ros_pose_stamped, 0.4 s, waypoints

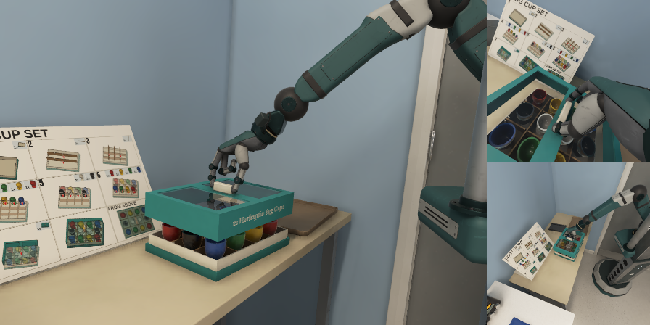R 146 630 156, -26 16 -95, 54 84 0, 32, tips 18 15 124, 18 79 126, 6 45 62. Base. Camera -717 525 354, 98 7 -16, 8 -99 6
pose: {position: {x: 0.1455, y: 0.6296, z: 0.1565}, orientation: {x: -0.276, y: -0.949, z: -0.043, w: 0.149}}
gripper: {position: 0.0316}
thumb: {thumb_x: 0.0178, thumb_y: 0.0154, thumb_z: 0.1244}
index: {index_x: 0.0181, index_y: 0.0791, index_z: 0.1257}
middle: {middle_x: 0.0061, middle_y: 0.0448, middle_z: 0.0625}
base: {forward: 0.0000, left: 0.0000, turn_left: 0.000}

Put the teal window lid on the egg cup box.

pose: {position: {x: 0.1515, y: 0.6301, z: 0.1565}, orientation: {x: -0.276, y: -0.949, z: -0.043, w: 0.147}}
gripper: {position: 0.0160}
thumb: {thumb_x: 0.0221, thumb_y: 0.0581, thumb_z: 0.1101}
index: {index_x: 0.0208, index_y: 0.0378, index_z: 0.1110}
middle: {middle_x: 0.0061, middle_y: 0.0448, middle_z: 0.0624}
base: {forward: -0.0011, left: 0.0000, turn_left: -0.001}
